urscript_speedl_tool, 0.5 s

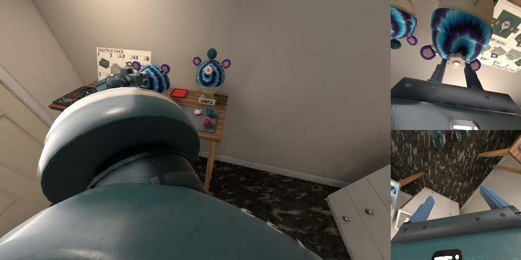R 338 67 107, 0 100 0, -49 0 87, 110. L -259 251 636, 22 18 96, -98 7 21, 43. Base. Head 61 44. Camera 1336, 0 70 71, 100 0 0

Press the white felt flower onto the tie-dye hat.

speedl(in_tool([0.000, 0.000, 0.000, 0.00, 0.00, 0.00]), a=5) # right
rq_move(0) # right
speedl(in_tool([-0.002, 0.001, 0.000, 0.00, 0.00, 0.00]), a=5) # left
rq_move(177) # left
set_base([0.000, 0.000, 0.000])
set_head([0.00, 0.00])
